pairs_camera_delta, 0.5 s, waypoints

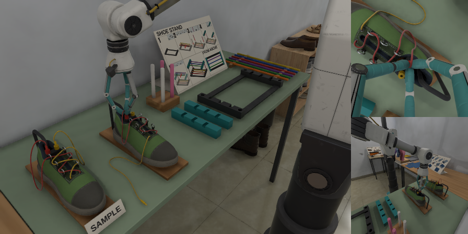R -162 -21 899, -1 84 54, -79 -34 51, 2, tips 0 -7 200, 7 5 200, -7 4 200. Camera 1419, 1 -84 -54

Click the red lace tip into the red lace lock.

position x=+2 y=-1 z=+1 grip=-2 thumb thumb_x=+0 thumb_y=+7 thumb_z=-3 index index_x=-8 index_y=-6 index_z=-3 middle middle_x=+8 middle_y=-6 middle_z=-4
